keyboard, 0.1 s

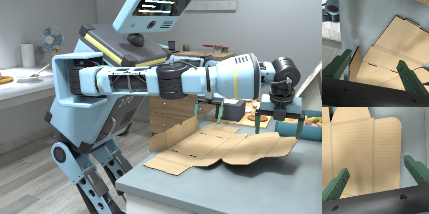R 364 337 936, 12 94 32, 93 1 -36, 107. L 197 408 1282, -19 87 -46, 93 0 -37, 90. Base. Camera 447, 0 27 96, 100 -1 0

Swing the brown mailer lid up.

L> f4
